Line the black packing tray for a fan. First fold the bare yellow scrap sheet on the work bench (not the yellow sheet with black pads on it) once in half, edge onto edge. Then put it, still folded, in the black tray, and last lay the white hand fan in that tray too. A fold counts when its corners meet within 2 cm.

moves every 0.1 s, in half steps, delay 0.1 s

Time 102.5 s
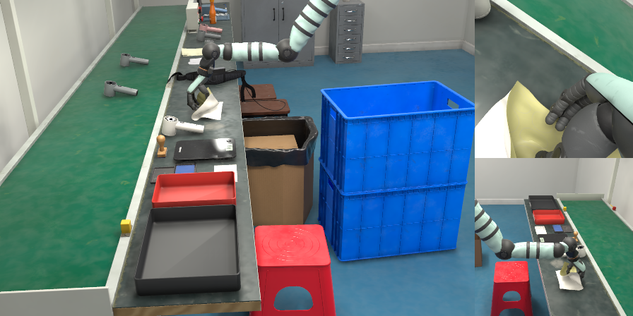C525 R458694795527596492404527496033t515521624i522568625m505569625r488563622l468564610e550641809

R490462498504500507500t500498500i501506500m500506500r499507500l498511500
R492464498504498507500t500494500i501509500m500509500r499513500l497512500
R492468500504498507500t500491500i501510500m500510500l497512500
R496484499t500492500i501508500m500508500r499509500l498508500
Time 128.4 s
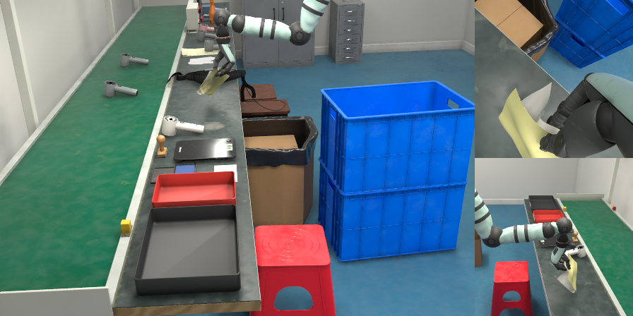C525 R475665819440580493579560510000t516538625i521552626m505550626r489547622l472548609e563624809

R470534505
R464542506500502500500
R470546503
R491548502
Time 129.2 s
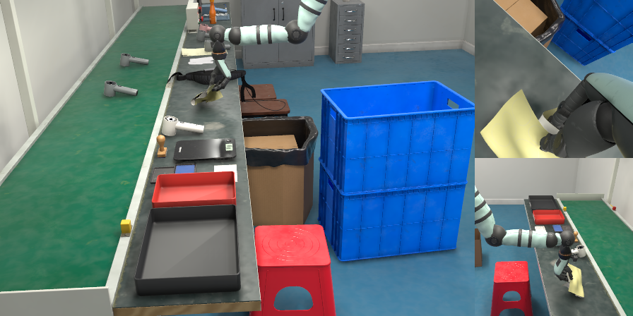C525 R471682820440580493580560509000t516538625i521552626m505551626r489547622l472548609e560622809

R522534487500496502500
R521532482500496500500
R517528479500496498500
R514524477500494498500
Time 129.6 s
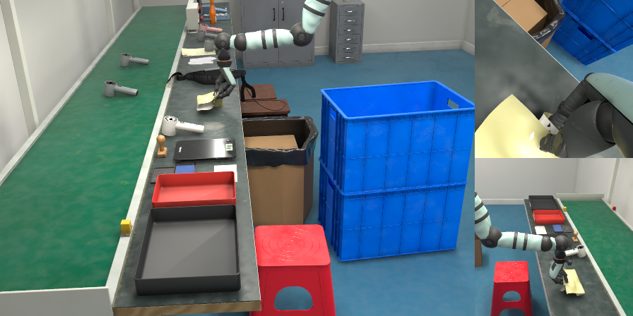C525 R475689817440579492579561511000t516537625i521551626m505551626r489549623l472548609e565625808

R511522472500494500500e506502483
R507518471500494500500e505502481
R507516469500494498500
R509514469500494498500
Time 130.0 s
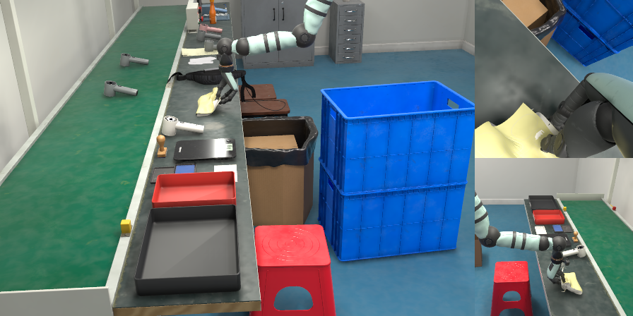C525 R477694810440579489578561515000t515537625i521551626m505551626r489550623l472548609e567625805

R508512473500494500500
R506508485
hold
hold
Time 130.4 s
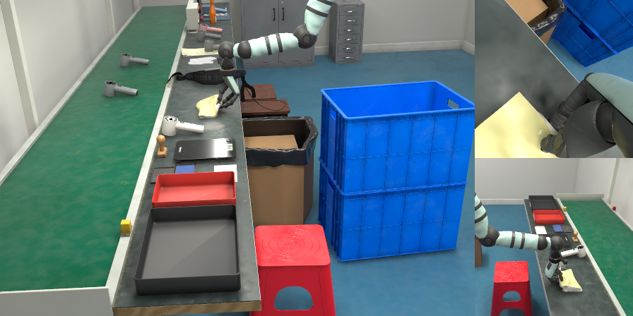C525 R478696806441580487578561518000t515537625i521551626m505551626r489549622l472548609e568626804

hold
R502498500r500497499
R504496501t501508497i500499499m500503499r500505500l499507502
R504496501t500492499i501514501m500512500r498520502l496517502
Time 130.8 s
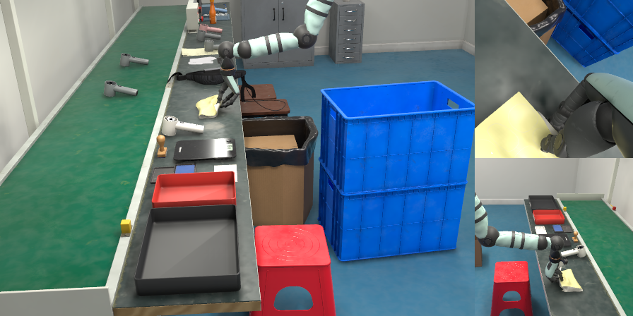C525 R479695806441580487578561517000t515537625i521551626m505551626r489549622l472549609e568626804

R504494501t500480499i502522500m500523500r497528501l495525500
R510494502t500478500i502520500m500517500r498519500l496519499
R518496502t500486500i501514499m500513500r499507498l498509499
R524498504r500503498l499505499
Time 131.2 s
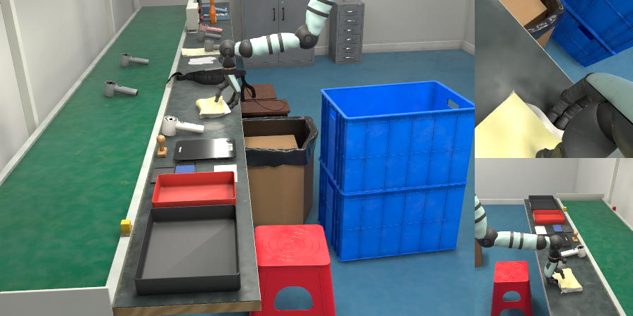C525 R480694806441580487578561517038t515519624i523573626m505572626r487575623l466574610e570626804

R524496504
R523494506
R528492505
R532484503
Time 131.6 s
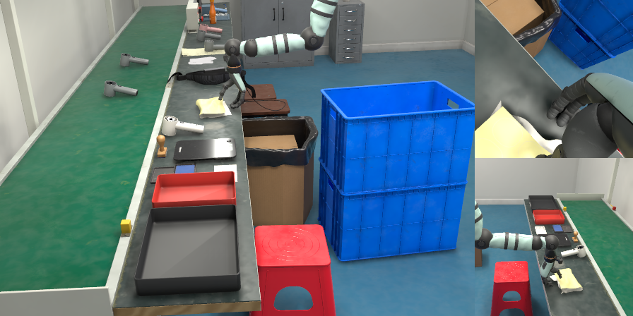C525 R486693807441580487578561517046t515516624i523577626m505577626r487577622l466577609e576628804

R538478503
R541474501
R537476501
R520484501
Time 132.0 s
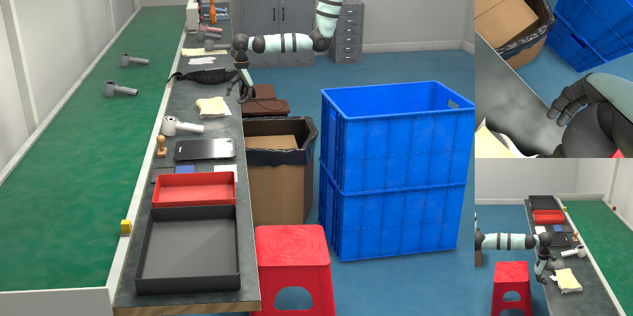C525 R494688808441580487578561517046t515516624i523577626m505577626r487577622l466577609e584630805

hold
hold
hold
R477490509500502500500
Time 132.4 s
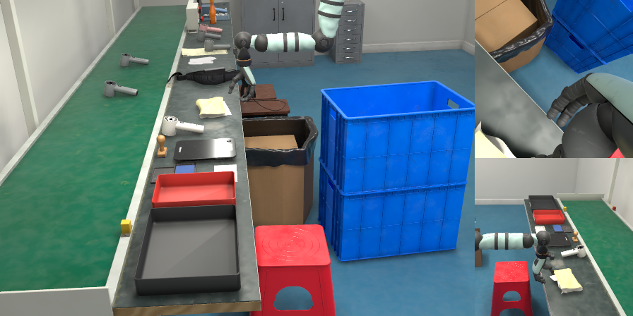C525 R496687808441580487578561517046t515516624i523577626m505577626r487577622l466577609e587631805

R453480518500506500500
R435474524500508500500
R437478524500506498500
R438488520500506500500
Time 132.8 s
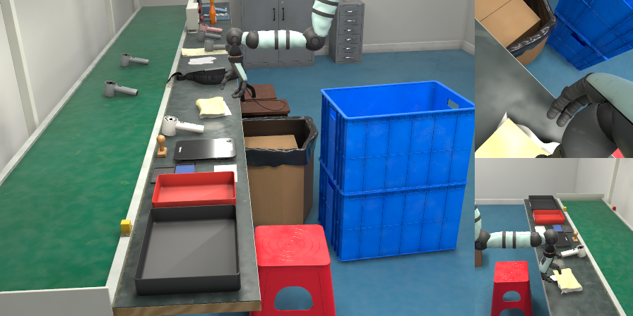C525 R486683812441580490578560514046t515516624i523577626m505577626r487577622l466577609e578629806

R439498514
R444504511500502500500
R451508509500502500500
R468516507500502500500
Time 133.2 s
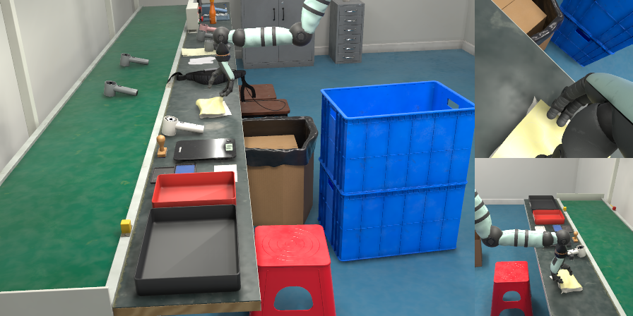C525 R472682815440580491579560512046t515516624i523577626m505577626r487577622l466577609e564624807

R487522503
R498522501
R500524500
R498524500
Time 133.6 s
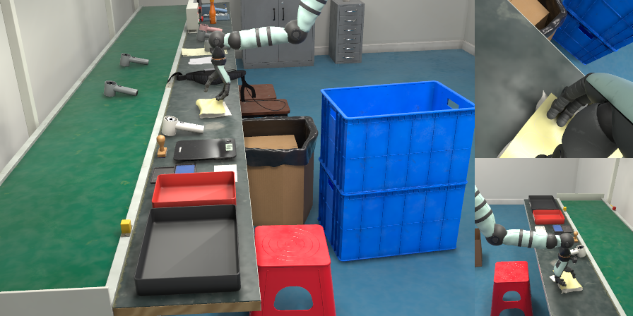C525 R469687816440580491579560511046t515516624i523577626m505577626r487577622l466577609e559622808

R500524500
R500524500
R500522500
R500514500
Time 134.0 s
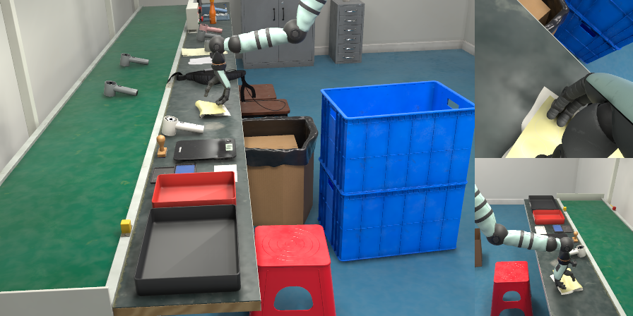C525 R469693816440580491579560511045t515516624i523577625m505576626r487577622l466577609e558621808

Rm500501500
hold
hold
hold
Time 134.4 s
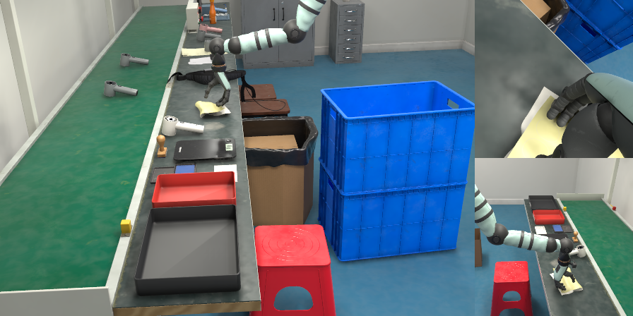C525 R469694816440580492579560511045t515516624i523577625m505576625r487577622l466577609e558621808

hold
R500482498
R501466496
R497462493
R495464488500498500500
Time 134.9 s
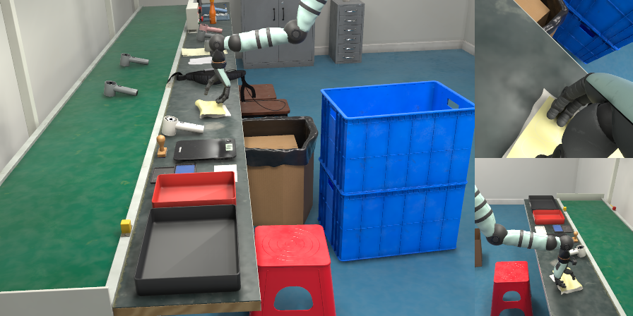C525 R469689815440580491579560511045t515516624i523577625m505577625r487577622l466577609e559621807

R482470471500494500500
R472480452500490500500
R463484438500486500500
R464490434500486500500
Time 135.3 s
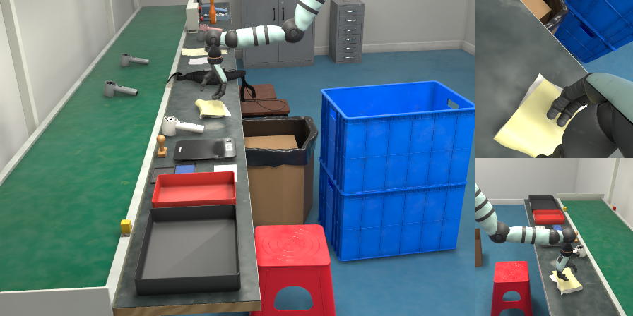C525 R465683807441580488578560516045t515516624i523577625m505577625r487577622l466577609e556620805

R467492441500488500500
R474492453500490500500
R486496474
hold
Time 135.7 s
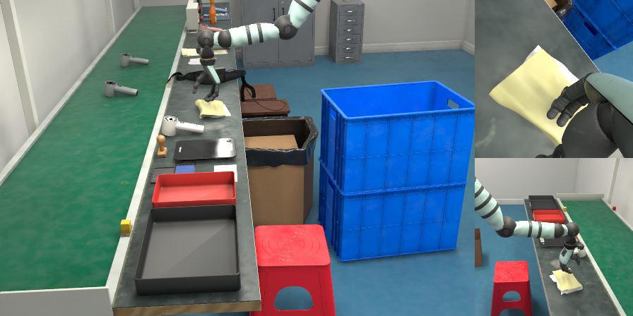C525 R458681795442580483577560522045t515516624i523577625m505577625r487577622l466577609e549615801

hold
hold
R491502494500502500500e490490483
R488504489502506500500e479482466
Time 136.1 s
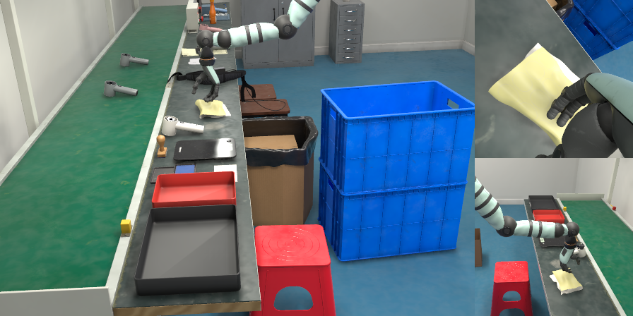C525 R458682795442580483577560522045t515516624i523577625m505577625r487577622l466577609e548615800

R492506484506508501500e478480464
R495510488506508501500
R493508488506508501500
R486512482508512502500
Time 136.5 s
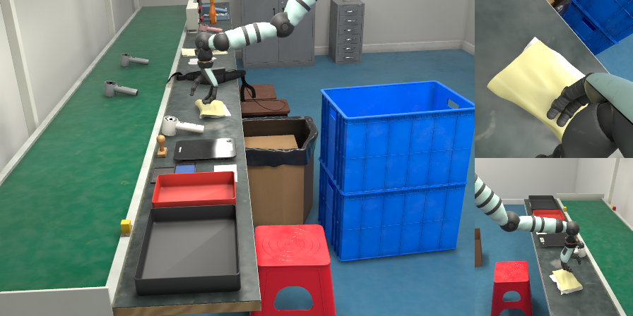C525 R456683793441580489577560520045t515516624i523577625m505577625r487577622l466577609e544611794

R477516468512518503500
R480522471510516502500
R490526481504508501500
R503528497
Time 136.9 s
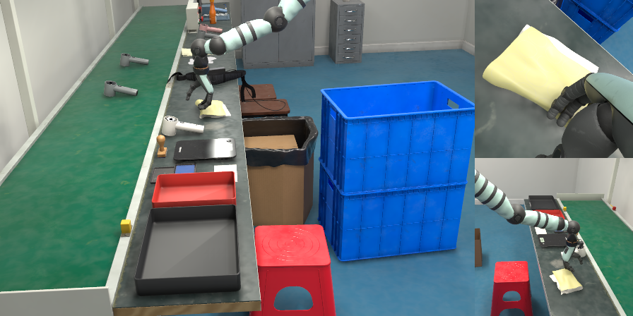C525 R452687787439579501578561516045t515516624i523577625m505577625r487577622l466577609e538605789

R506524499
R506520499500500500500
R508520502
R506516501
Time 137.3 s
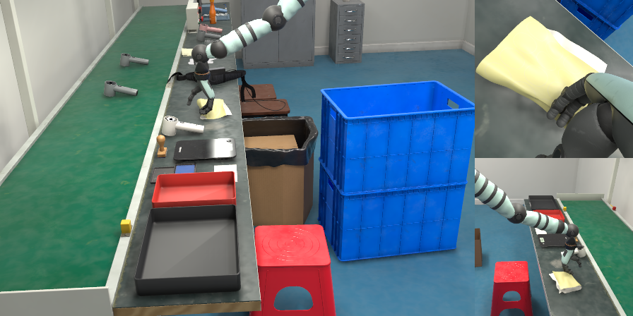C525 R453692787439579501578560515045t515516624i523577625m505575625r487576621l466577609e537603789

R506510501m500502500
Rr500502501
Rm500502500r500503501
hold
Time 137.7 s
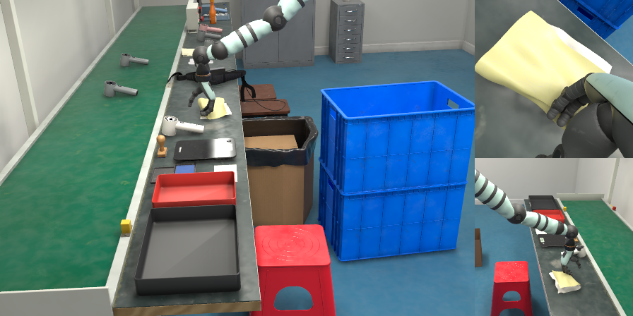C525 R454693787439579501578560515045t515516624i523577625m505577625r487576622l466577609e537604789

hold
Rr500502500
R500504500
R502508500
R502510500m500501501
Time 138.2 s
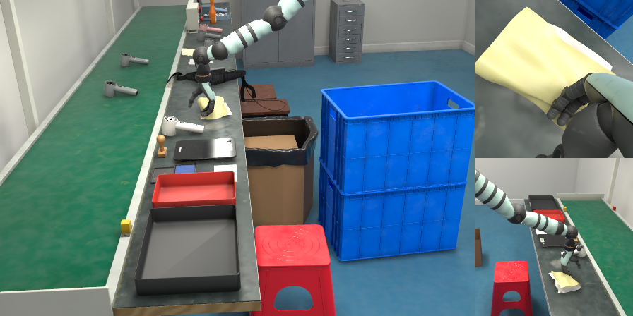C525 R454694787439579501578560515046t515516624i523577625m505577625r486578622l466577609e537604789

R502510500
R500508500r500499500
Rm500501500
hold
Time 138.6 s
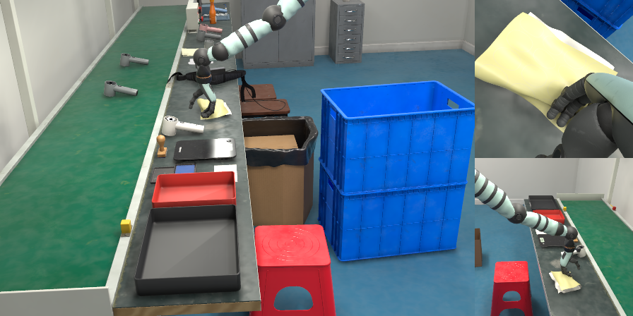C525 R454695787439579501579560515045t515516624i523577625m505576625r487577622l466577609e536603789

Rm500502501
hold
R498494500m500503501
R498478500
R500466502
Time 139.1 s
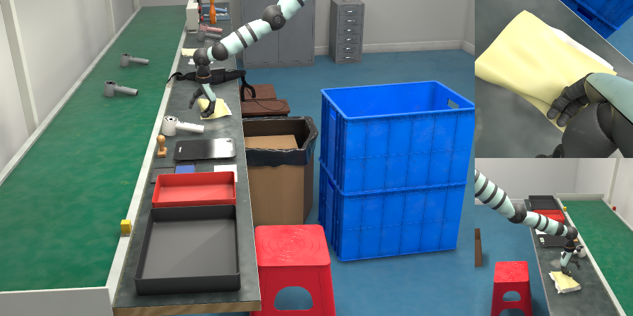C525 R454695787439579501579560515046t515516624i523577625m505577626r487577622l466577609e536603789

R499462506m500499500
R497464522
R493470546498498500500
R492476562
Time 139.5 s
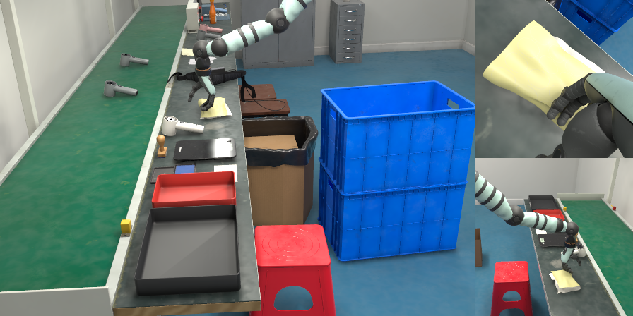C525 R454687790439579501578560515046t515516624i523577625m505577626r487577622l466577609e539606789

R492480560498498500500
R493486537
R498496518
hold
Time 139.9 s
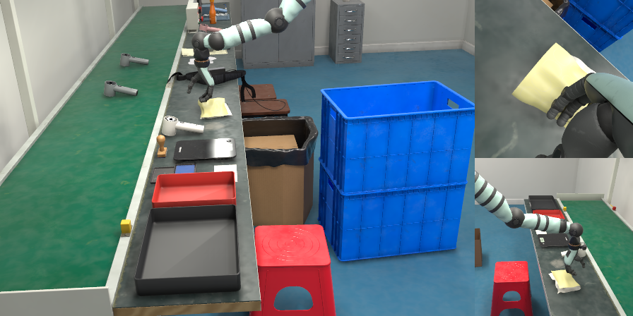C525 R452682801439579498578560516046t515516624i523577625m505577626r487577622l466577609e539607794

hold
hold
R496518501
R494534501
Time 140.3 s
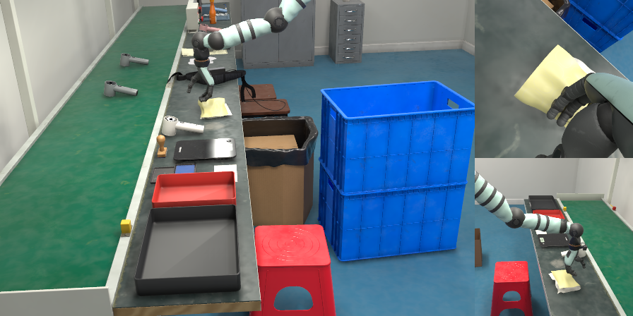C525 R452682802439579498578560516046t515516624i523577625m505577626r487577622l466577609e539606795

R498532501
R502524499
R506522499
R510522500
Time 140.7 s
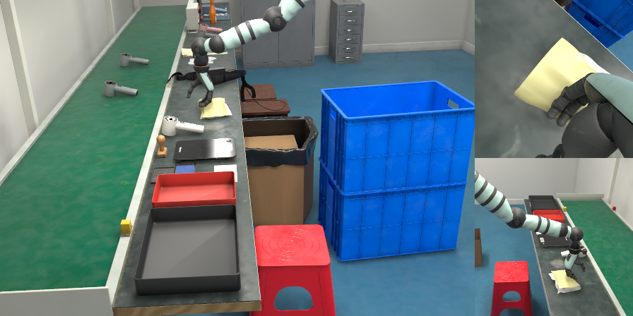C525 R452689802439579499578560516046t515516624i523577625m505577626r487577622l466577609e538606796

R510518500
R508518500
hold
hold
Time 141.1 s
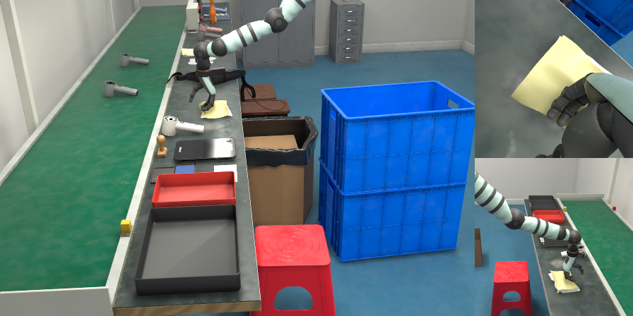C525 R454693802439579499578560516046t515516624i523577625m505577626r487577622l466577609e539607797

hold
hold
R500506500m500500499
R502510500
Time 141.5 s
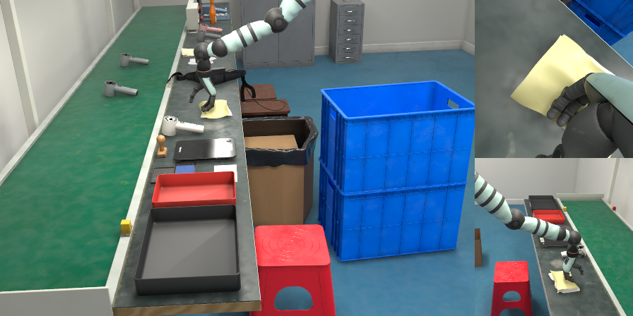C525 R454694802439579498578560516046t515516624i523577625m505577626r487577622l466577609e539607797

R502510500
R502510500
hold
Rm500501501
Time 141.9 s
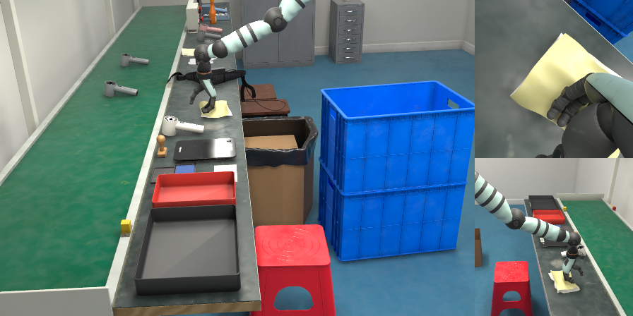C525 R454695802439580498578560516045t515516624i523577625m505576624r487577622l466577609e538607797

hold
Rm500502501
R500500500r500501500
R500486500
R500470500m500502501
R499462504
R497462512m500499500
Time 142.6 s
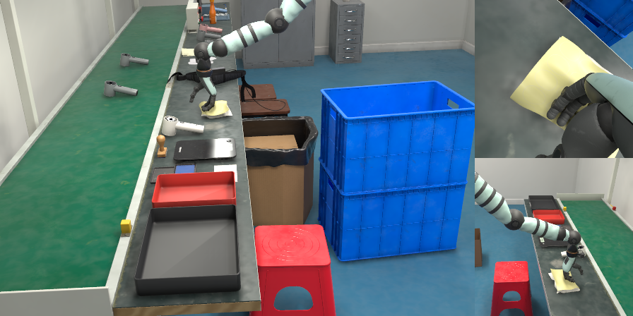C525 R454692802439579498578560516046t515516624i523577625m505578626r487577622l466577609e540608797

R492466533498504500500
R485470554498506500500
R484474560
R488482549498504500500
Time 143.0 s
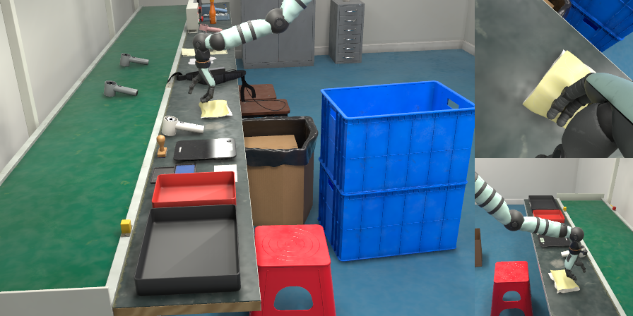C525 R452684809439579499579560513046t515516624i523577625m505577626r487577622l466577609e539608799

R494492527
hold
R500500498
R500500500
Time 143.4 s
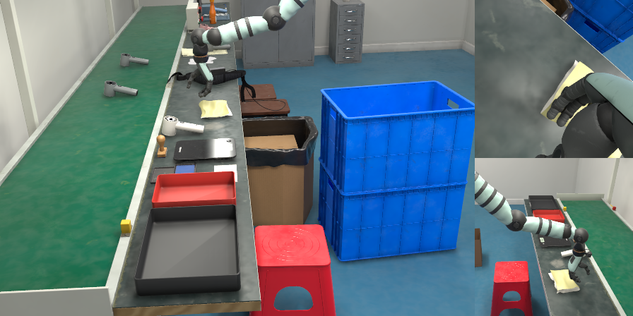C525 R451682816439580499579560511046t515516624i523577625m505577626r487577622l466577609e537606802

R498502500
R495518497
R494532492
R494534492
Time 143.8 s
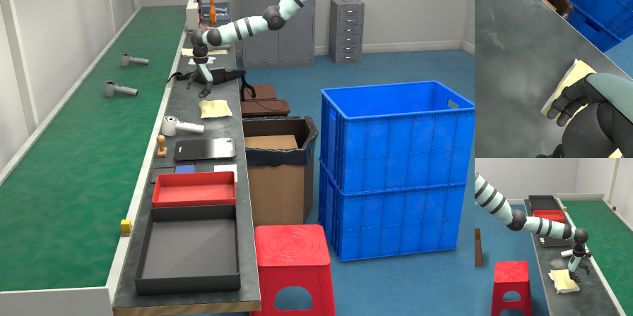C525 R450683815439580499579560511046t515516624i523577625m505577626r487577622l466577609e537606803

R496530491
R503526497
R508522500
R508520502
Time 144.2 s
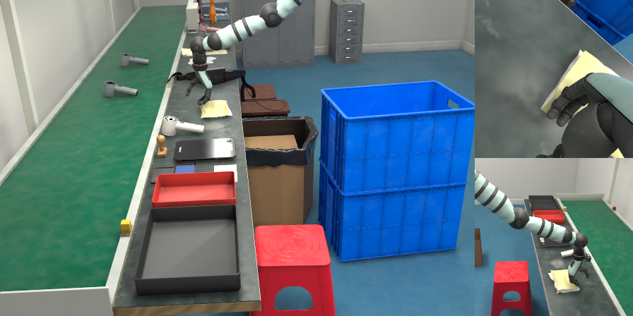C525 R450690814439580499579560511046t515516624i523577625m505577626r487577622l466577609e534603803

R504518501
R504516501
R502514500
R502510500
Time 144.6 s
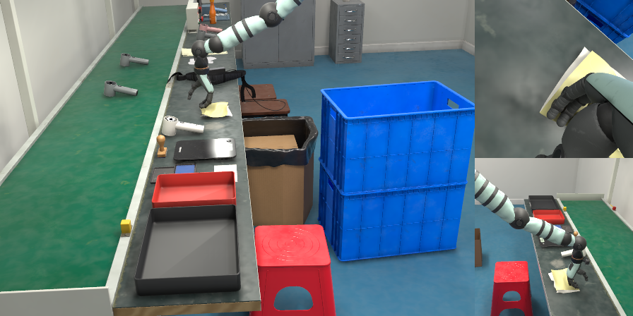C525 R451694814439580499579560511045t515516624i523577625m505576625r487577622l466577609e534603804

R500504500m500501500
hold
Rm500502500
R500500500
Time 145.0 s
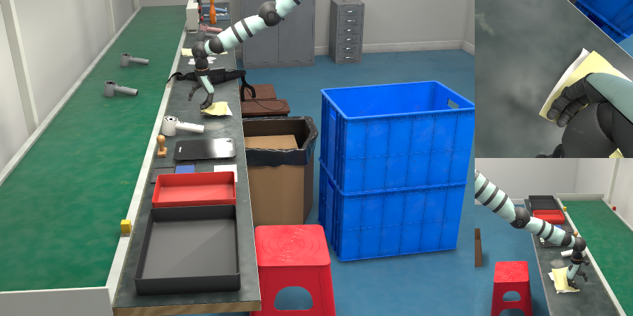C525 R451695814440580499579560511045t515516624i523577625m505576625r487577622l466577609e533602804

R498484500
R500468500m500502501
R503460503m500501500
R509458506500496500500m500499500
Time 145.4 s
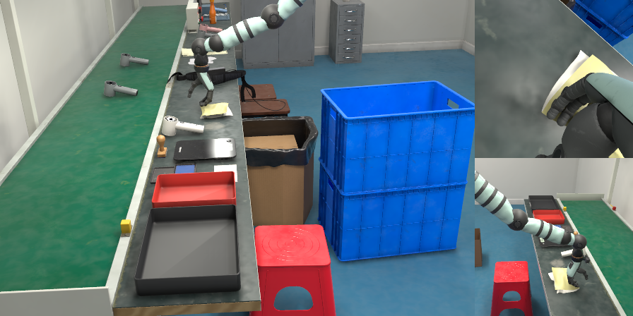C525 R451691814440580499579560511046t515516624i523577625m505578625r487577622l466577609e536605804

R518458512498490500500m500499500
R526462519496486499500
R529464523494484499500
R528466521494484499500
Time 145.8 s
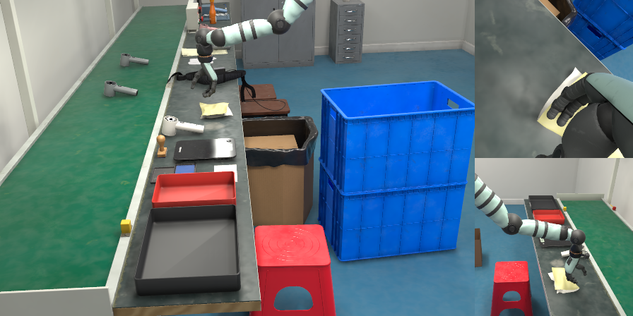C525 R456681817440580492578560516046t515516624i523577625m505577625r487577622l466577609e542610803

R526468521496486499500
R520476513498490500500
R509490506499494498500
hold
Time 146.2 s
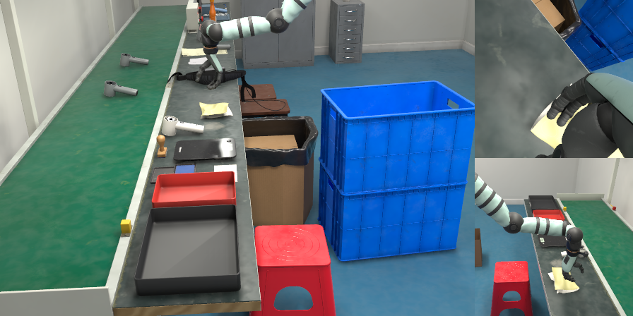C525 R461675820441579484576561521046t515516624i523577625m505577625r487577622l466577609e541609803

hold
hold
R487506476504506501500
R475512451508510502500
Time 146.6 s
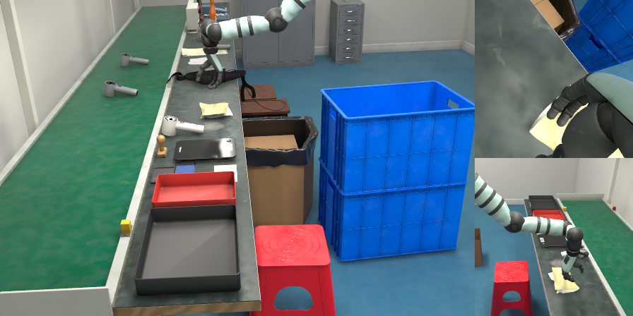C525 R461676820442580484577560521046t515516624i523577625m505577625r487577622l466577609e539608803

R469516433510512502500
R465516432510514502500
R474518428507512504500
R485520426505508503500
